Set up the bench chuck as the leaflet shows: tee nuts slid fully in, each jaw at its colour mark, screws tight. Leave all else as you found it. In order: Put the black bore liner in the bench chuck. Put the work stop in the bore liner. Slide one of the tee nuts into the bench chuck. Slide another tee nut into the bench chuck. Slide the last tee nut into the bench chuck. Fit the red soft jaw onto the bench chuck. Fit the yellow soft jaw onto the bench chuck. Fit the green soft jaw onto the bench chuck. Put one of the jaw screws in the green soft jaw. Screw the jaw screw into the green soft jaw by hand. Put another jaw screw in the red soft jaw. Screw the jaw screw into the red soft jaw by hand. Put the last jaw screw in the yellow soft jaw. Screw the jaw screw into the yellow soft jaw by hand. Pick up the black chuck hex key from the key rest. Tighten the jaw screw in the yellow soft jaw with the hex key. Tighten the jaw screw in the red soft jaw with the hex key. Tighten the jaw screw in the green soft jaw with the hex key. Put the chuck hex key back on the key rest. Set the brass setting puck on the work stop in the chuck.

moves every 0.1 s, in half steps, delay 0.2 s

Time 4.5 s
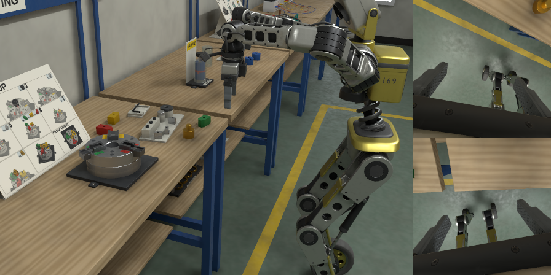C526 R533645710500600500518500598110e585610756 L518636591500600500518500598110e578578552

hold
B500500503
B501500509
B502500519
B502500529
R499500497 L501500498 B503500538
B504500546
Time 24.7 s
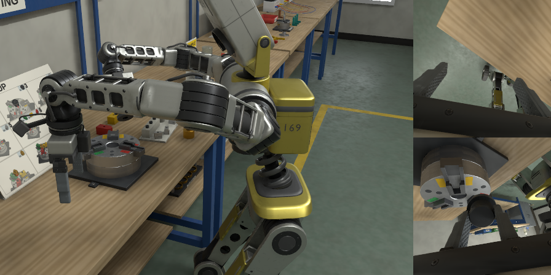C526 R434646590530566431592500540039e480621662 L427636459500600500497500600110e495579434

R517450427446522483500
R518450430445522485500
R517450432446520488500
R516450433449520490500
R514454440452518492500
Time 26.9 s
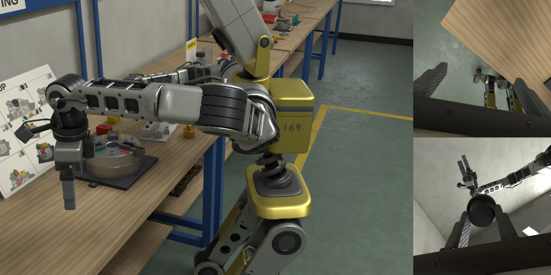C526 R442623557507483402600500508039e488638663 L430634453493599508487491599110e503579430

L517502478518486512500e549518477
L515506481521484512500e549524477
L512508489525484512500e546530478
L511510498527486513500e545534480
L508514506529488515500e542542480
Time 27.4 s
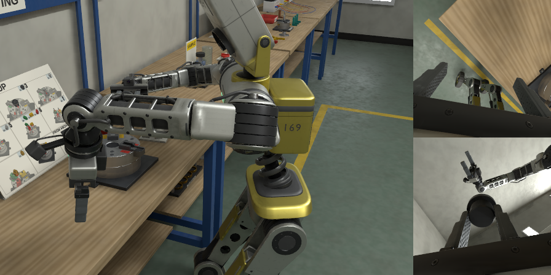C526 R442623557507483402600500508039e488638663 L434635447480595524475472593110e516583424

L504514515532490514500e535550480
L498514525534490513500e529554481
L494512537536492515500e523556484
L491510549537496513500e512562486
R500498500497500501500 L487506559537500513500e502562489
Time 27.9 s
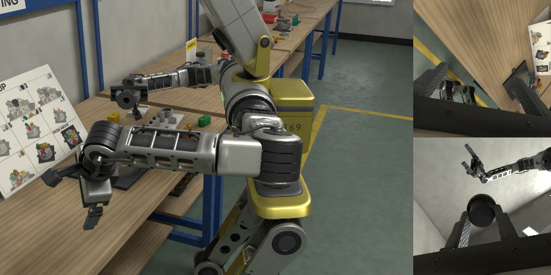C526 R442622557507483402600500508039e488638663 L435639451464581547472442577110e526595419

L482502570537502513500e494562491
L481494579537504513500e484556494
L481486589537506510500
R500500500e498502499 L484482595535508509500e468552500
Re501494503 L486476599532512510500e462540503
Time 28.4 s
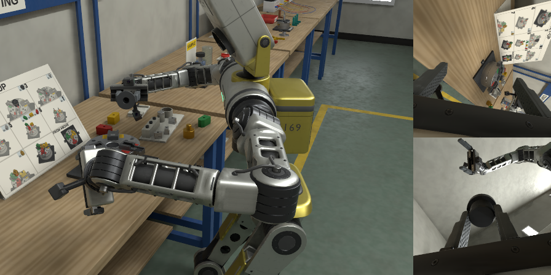C526 R442623557507482402600500508039e488638663 L431639469457555572481417552110e526611416

L490468604530514508500e456532504
L497468604527516506500e451528508
L503468603523516506500e450522510
L508466599519516503500e445514514
L513466595518516502500e448504513
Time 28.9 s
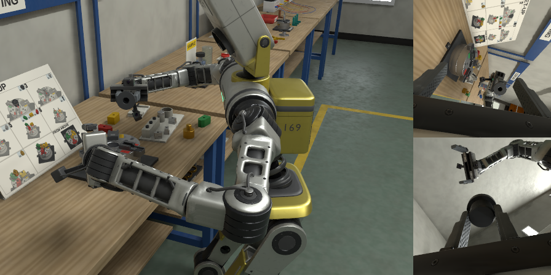C526 R442623557507482402600500508039e488638663 L429632496464530589491405529110e515622417

L518470592513516502500e449498514
L521474584511516502500e451492515
L525476577506516502500e452490518
L526480568504514501500e457484517
L526486561503512499500e464480514
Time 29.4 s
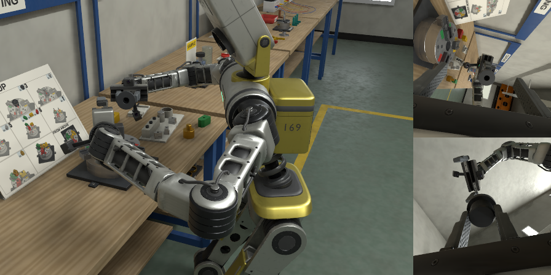C526 R442623557507482402600500508039e488638663 L433624521478517596497402517110e501623421

L525488553502512501500e466478515
L524492547500510500500e472484513
L522494539498508499500e474482514
L518496531498506499500e481484511
L513498523500506500500e484490509
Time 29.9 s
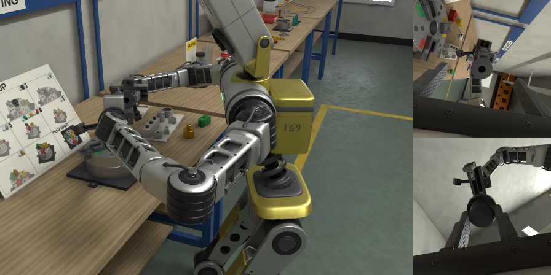C526 R442622557507482402600500508039e488638663 L440620536489516598498401516110e491619425

L512498518499504502500e488488507
L509500511497502501500e492492504
Le496496502
hold
L500500500
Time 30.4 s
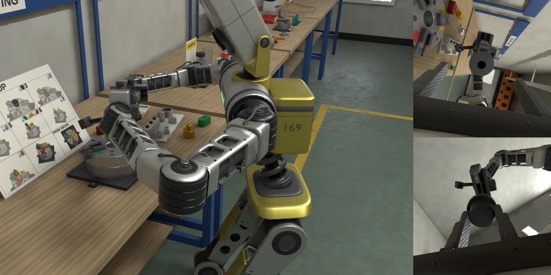C526 R442623557507482402600500508039e488638663 L443620542493518598499402518110e487615428

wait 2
L499502512500500500460
L499504523502500501460
L497506534502500501460e475510519
L497508537500500500489e470514523
L498508535e472512520
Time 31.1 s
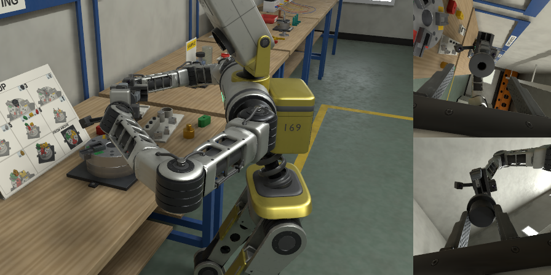C526 R442623557507482402600500508039e488638663 L443620544493517598499402517074e485615429

Re502498501 L498504532e474512521
L499504526
L499502519
L499504509
hold
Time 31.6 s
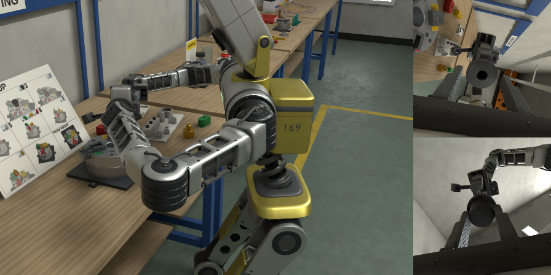C526 R442622557507482402600500507039e488637663 L442622553493517598499402517063e478618434

L500500500
L500500500500502500460
L500500500500502500460
L500500500500500500460
L503500499500500500490
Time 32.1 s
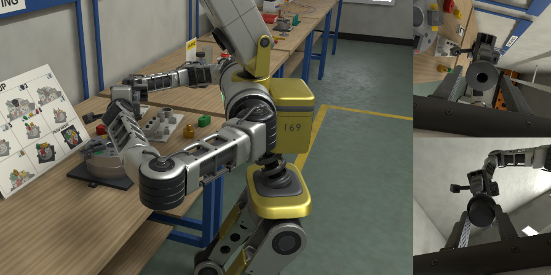C526 R442623557507482402600500508039e488638663 L442622554493517598499402517054e477618435

L500500500500500500490
L500500500500500500490
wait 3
R500498500500502500500
hold
hold
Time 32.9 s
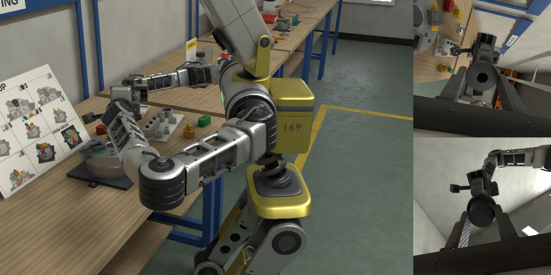C526 R442623557507482402600500508039e488638663 L442622554493517598499402517051e477619435

R500500500500500500515
hold
hold
hold
hold
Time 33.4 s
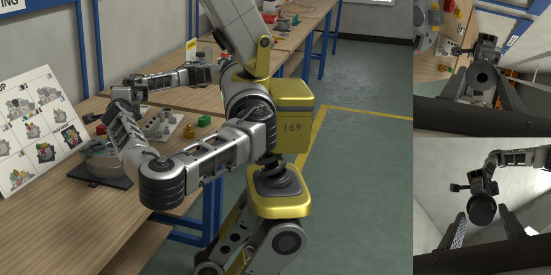C526 R442622557507482402600500507054e488637663 L442623554493518598499402518051e477619435

hold
R499504516
R498508535504500501500
R498518557516498501500 L499500502500500500500
R501528570529498503500 L498504503496500499500
R501542580547496505500 L495514511482502498500
